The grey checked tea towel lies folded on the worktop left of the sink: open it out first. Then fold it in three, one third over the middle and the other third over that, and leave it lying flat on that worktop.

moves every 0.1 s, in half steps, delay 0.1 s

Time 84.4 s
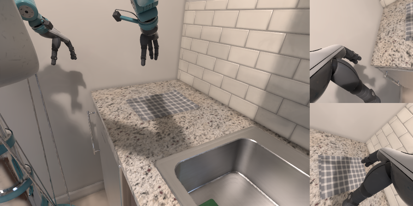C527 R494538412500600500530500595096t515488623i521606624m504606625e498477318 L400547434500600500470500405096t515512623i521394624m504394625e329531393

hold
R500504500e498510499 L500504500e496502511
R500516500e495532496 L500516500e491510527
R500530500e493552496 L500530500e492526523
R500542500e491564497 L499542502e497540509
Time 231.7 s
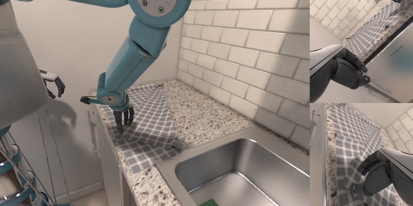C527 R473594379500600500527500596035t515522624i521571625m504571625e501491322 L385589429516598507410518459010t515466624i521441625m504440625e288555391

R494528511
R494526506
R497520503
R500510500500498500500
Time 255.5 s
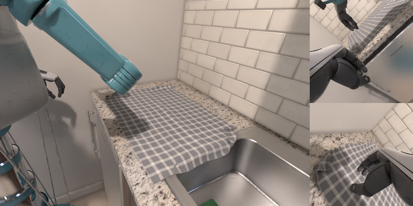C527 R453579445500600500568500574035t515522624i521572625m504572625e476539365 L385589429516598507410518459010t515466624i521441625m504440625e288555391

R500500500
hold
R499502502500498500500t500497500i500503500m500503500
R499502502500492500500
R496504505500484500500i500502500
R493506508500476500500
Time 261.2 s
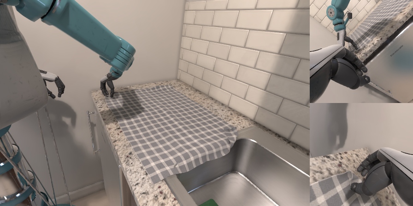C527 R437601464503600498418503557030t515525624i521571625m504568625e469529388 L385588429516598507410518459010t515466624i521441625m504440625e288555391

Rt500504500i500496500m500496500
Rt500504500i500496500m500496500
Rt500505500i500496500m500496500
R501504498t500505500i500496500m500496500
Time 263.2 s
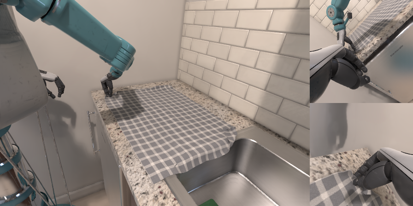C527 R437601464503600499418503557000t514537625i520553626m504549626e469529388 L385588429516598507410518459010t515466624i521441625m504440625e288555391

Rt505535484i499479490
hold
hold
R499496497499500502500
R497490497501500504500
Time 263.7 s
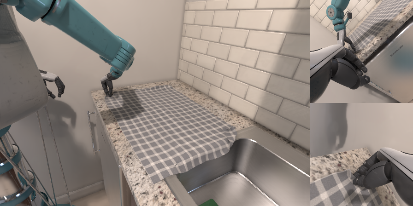C527 R437601465503600499418503557000t515537625i522550625m506550627e469529388 L385588429516598507410518459010t515466624i521441625m504440625e288555391

R493482502
R486478504503500505500
R483480507
R485486508
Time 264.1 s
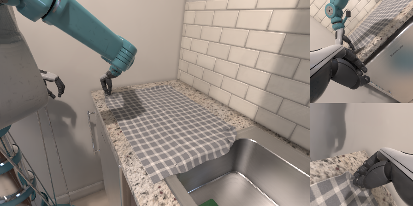C527 R436598465501600499418501557000t515537625i522550625m506551627e471529387 L385588429516598507410518459010t515466624i521441625m504440625e288555391

R492492506
hold
hold
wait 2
R489502507503504505500
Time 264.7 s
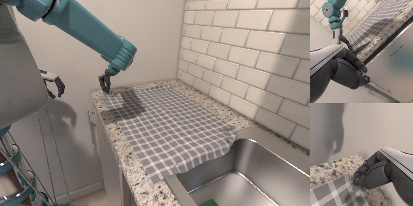C527 R433596466500600500418500557000t515537625i522550625m506551627e470528388 L385588429516598507410518459010t515466624i521441625m504440625e288555391

R478504514509508510500
R469506517512510515500
R467508516513512517500
R471508518514510515500
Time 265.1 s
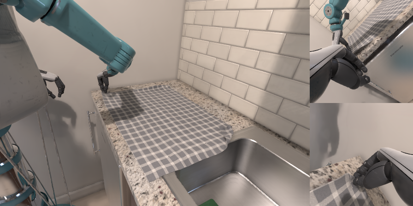C527 R429596468493600505421492560000t515537625i522550625m506550627e469531387 L385588429516598507410518459010t515466624i521441625m504440625e288555391

R474506514511508512500
R484504509506506508500
R495502503503502503500
R500500500
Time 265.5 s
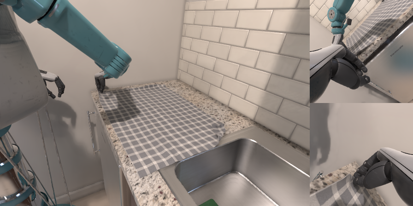C527 R424597471485598513426480564000t515537625i522550625m506549626e465534386 L385588429516598507410518459010t515466624i521441625m504440625e288555391

hold
R502498501
R511492499500504500500
R526480498498506499500
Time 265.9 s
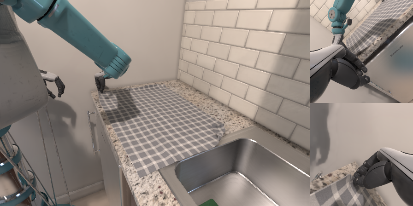C527 R424597472485598514426479564000t515537625i522550625m506549626e466534386 L385588429516598507410518459010t515466624i521441625m504440625e288555391

R547466497498510499500
R565454496499516497500
R575450491497518497500
R579448484496518499500e560464467
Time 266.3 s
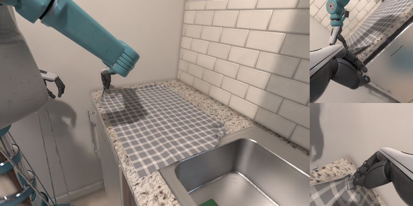C527 R435589471487598514432481571000t515537625i522550625m506549626e473531382 L385589429516598507410518459010t515466624i521441625m504440625e288555391

R580450476496520499500
R580452468497520497500
R577458460497520497500
R575464451494520498500
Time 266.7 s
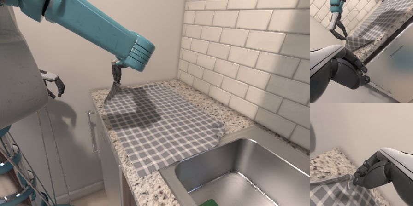C527 R452579465491599513443484580000t515537625i522550625m506549626e485524374 L385588429516598507410518459010t515466624i521441625m504440625e288555391

R572470442494520498500
R568476436496520499500
R560484427496520499500
R554490421494520498500
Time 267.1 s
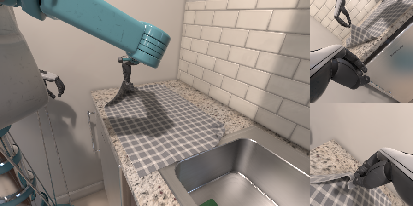C527 R467573453494599511455487589000t515537625i522549625m506549626e495518360 L385589429516598507410518459010t515466624i521441625m504440625e288555391

R545498416494522498500
R536508411494522498500
R527518408494520498500
R520524408494520498500
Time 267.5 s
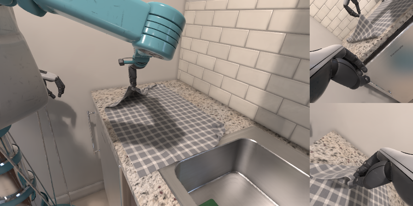C527 R476573434498600508470491595000t514537625i522549625m506549626e500509342 L385589429516598507410518459010t515466624i521441625m504440625e288555391

R510530408496520501500
R501536410496520501500
R491542413494520500500i497482491
R482546416494520500500
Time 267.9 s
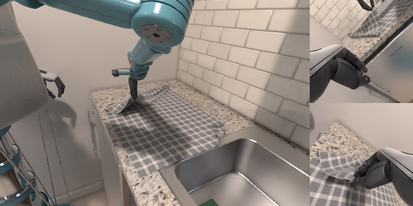C527 R478580415499600505484494599000t514537625i522549625m506549626e502499329 L385589429516598507410518459010t515466624i521441625m504440625e288555391

R474550420494520500500
R470552425494520500500
R466550432496520499500
R463548439498518499500
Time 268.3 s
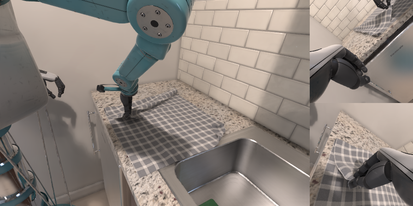C527 R473591398500600501498499600000t514537625i521549625m506549626e501496324 L385589429516598507410518459010t515466624i521441625m504440625e288555391

R471538454497514501500
R480528470497510501500
R491514484
hold
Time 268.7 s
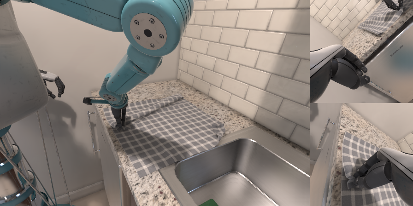C527 R467598389499600500508500600000t513537625i521549625m506549626e500501322 L385588429516598507410518459010t515466624i521441625m504440625e288555391

R500500500
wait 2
Rt505534485
Rt504523490i499492495m498496496
Rt502501497i500510500m499514500
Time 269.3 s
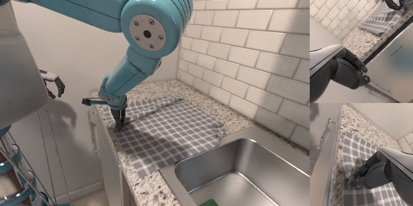C527 R467598389500600500508500600000t513537625i521549625m506549626e500502322 L385589429516598507410518459010t515466624i521441625m504440625e288555391

Rt502484499i500522500m499519500
Rt502481500i499521500m500518500
Ri499516500m500514500
Rt500493500i500506500
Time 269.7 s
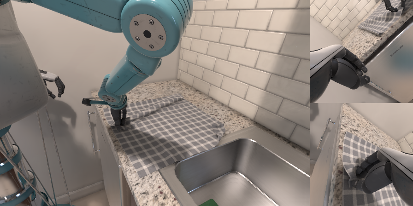C527 R467598389500600500508500600025t515527624i521567625m505566625e500502322 L385589429516598507410518459010t515466624i521441625m504440625e288555391

Rt500499500
hold
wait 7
R500498500
R500486500
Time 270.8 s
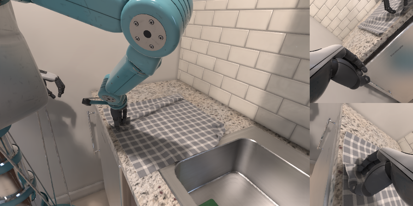C527 R467598389500600500508500600038t515521624i521573625m505573625e500502322 L385589429516598507410518459010t515466624i521441625m504440625e288555391

R500472500
R500458500
R505452504501502498500
R520452515501506498500
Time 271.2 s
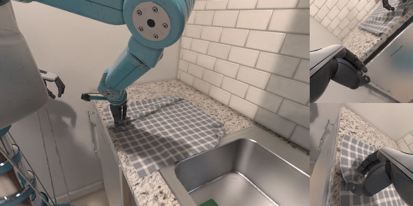C527 R467594389499600500508500600038t515521624i521573625m505573625e501496322 L385589429516598507410518459010t515466624i521441625m504440625e288555391

R537454527500510500500
R556456542500514500500
R571456553500518500500
R577454560500520500500
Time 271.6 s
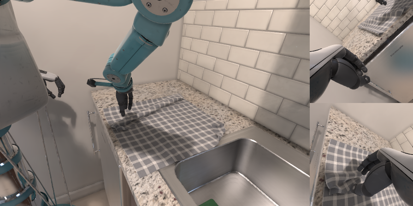C527 R472584393500600500513500599038t515521624i521573625m505573625e502488324 L385589429516598507410518459010t515466624i521441625m504440625e288555391

R579454560500520500500
R579458560500520500500
R581462561500520500500
R582468563501518498500
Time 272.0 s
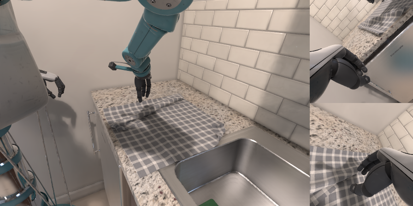C527 R491574407500600500529500596038t515521624i521573625m505573625e502486325 L385588429516598507410518459010t515466624i521441625m504440625e288555391

R583476566501518498500
R583484566500516500500e497568533
R583488566500514500500
R585490569501514498500
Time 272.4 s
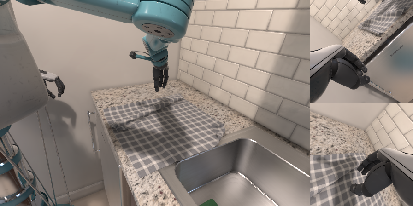C527 R508568420500600499541501591038t515521624i521573625m505573625e502498329 L385589429516598507410518459010t515466624i521441625m504440625e288555391

R585492569501514498500
R585492569501514498500
R583492566501514498500
R578492562501514496500
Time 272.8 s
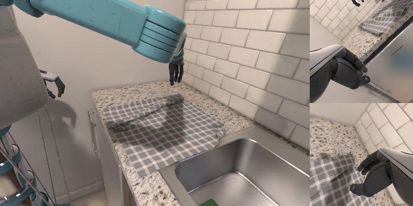C527 R526566435499600499550501587038t515521624i521573625m505573625e500511343 L385588429516598507410518459010t515466624i521441625m504440625e288555391

R568492555501512496500
R552494541501510496500
R535496527
R520500511499504497500
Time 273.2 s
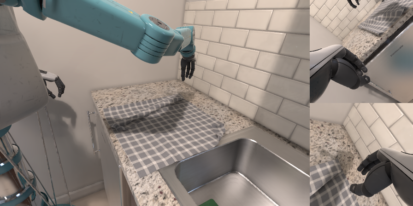C527 R540564447499600500557500582038t515521624i521573625m505573625e496514361 L385589429516598507410518459010t515466624i521441625m504440625e288555391

hold
hold
R500500500501500498500
R500502500
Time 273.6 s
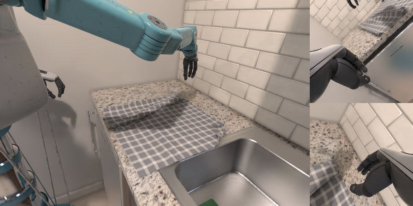C527 R542564448500600500558500581038t515521624i521573625m505573625e495513365 L385589429516598507410518459010t515466624i521441625m504440625e288555391

R500510500e498510499 L500508500e499506502
R500522500e497530503 L500522500e499520504
R500538500e497548503 L500538500e499536504
R502550501e495558503 L500548500e499544502
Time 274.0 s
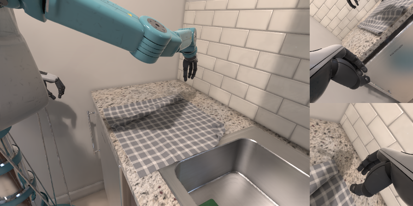C527 R542566448500600500558500581038t515521624i521573625m505573625e495516365 L385591429516598507410518459010t515466624i521441625m504440625e288557391

R502556501e494560504 L500554500e499544502
R500552500e497556503 L500552500e499542502
R498546499e499552502 L500544500e499542502
R500540500e500548500 L500540500e499542502
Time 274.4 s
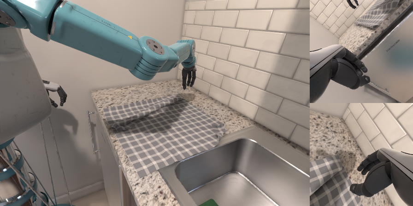C527 R543578448500600500558500581038t515521624i521573625m505573625e494528365 L385602429516598507410518459010t515466624i521441625m504440625e288566391

R500540500e499548502 L500542500e499542502
R500542500e499548502 L500542500e499542502
R500538500e502548501 L498538499e499542502
R500536500e502550501 L498538499e499542502
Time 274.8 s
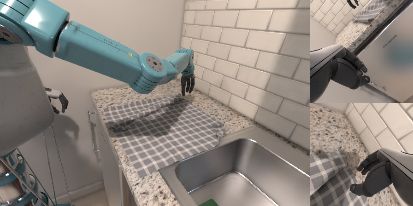C527 R543587448500600500558500581038t515521624i521573625m505573625e494539365 L385611429516598507410518459010t515466624i521441625m504440625e288575392

R500532500e502548501 L499534502e501542504
R500522500e502540501 L500522500e503536505
Re500520500
R501498498 L500500500
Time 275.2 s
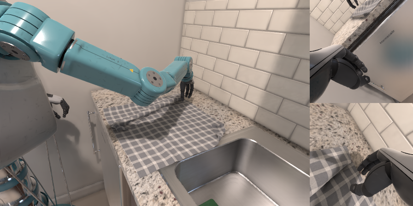C527 R542593448500600500558500581038t515521624i521573625m505573625e494549365 L385617429516598507410518459010t515466624i521441625m504440625e287583392

hold
hold
hold
R498514506
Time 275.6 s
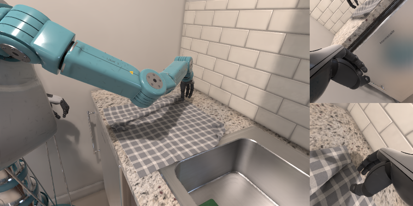C527 R543593448501600500558500581038t515521624i521573625m505573625e494549365 L384617429516598507410518459010t515466624i521441625m504440625e287583392

R493524508
R489532515
R485536520499500502500
R482524523
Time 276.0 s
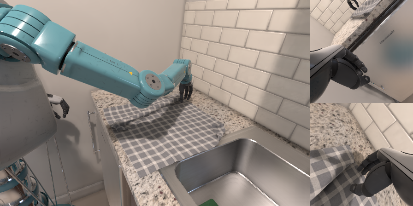C527 R541597450500600500558500581038t515521624i521573625m505573625e493551367 L385617429516598507410518459010t515466624i521441625m504440625e287583392

R477512524
R477504524
R477502526
R477500526
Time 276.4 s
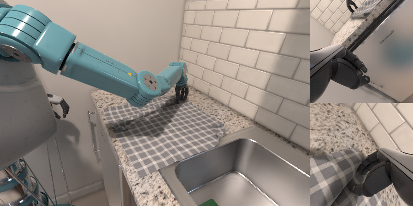C527 R537600454499600500558501581038t515521624i521573625m505573625e490552371 L385617429516598507410518459010t515466624i521441625m504440625e287583392

R477500524
R480500521
R483500520
R488500511
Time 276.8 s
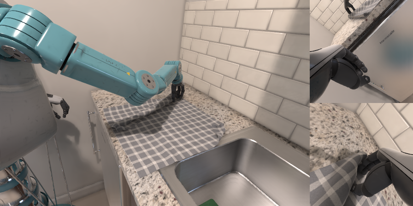C527 R532600460500600500558500581037t515521624i521573625m505573625e488553374 L385617429516598507410518459010t515466624i521441625m504440625e287583392

hold
R500502500
hold
hold
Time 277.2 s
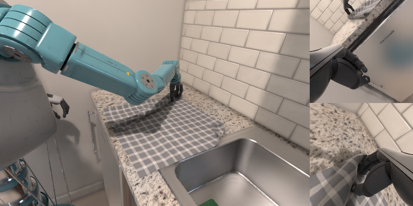C527 R531600461500600500558500581037t515521624i521573625m505573625e488553375 L385617429516598507410518459010t515466624i521441625m504440625e287583392

hold
R501486498501496498500t500497500i500503500m500502500
R501472498503492499500t500491500i500508500m500508500
R503456499503488497500
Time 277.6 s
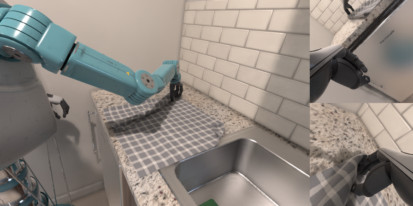C527 R531600461500600500558500582038t515521624i521573625m505573625e488553375 L385617429516598507410518459010t515466624i521441625m504440625e287583392

R503452499503482497500
R501462503502474494500
R500478506503468492500
R499488508503466491500
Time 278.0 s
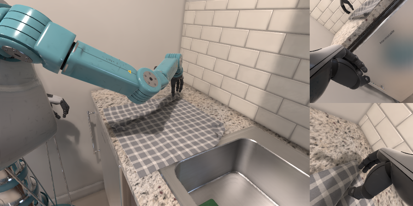C527 R531591461503600502546497589054t515512624i521581625m505581625e491550373 L385617429516598507410518459010t515466624i521441625m504440625e287583392

R502490507503466491500
R502490507501466490500
R501492509501466490500
R501492509503466491500
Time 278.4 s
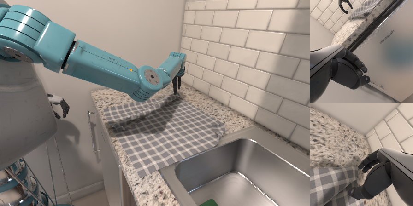C527 R532588463509599505522493597054t515512624i521581625m505581625e492548373 L385617429516598507410518459010t515466624i521441625m504440625e287583392

R499492508503466491500
R500492506501468490500
R499492508501470492500
R500494506502476494500
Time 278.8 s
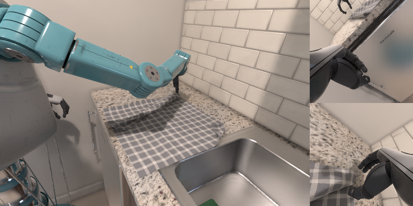C527 R532586465515598510497490599054t515512624i521581625m505581625e492546375 L385617429516598507410518459010t515466624i521441625m504440625e287583392

R501496504502482494500
hold
hold
hold
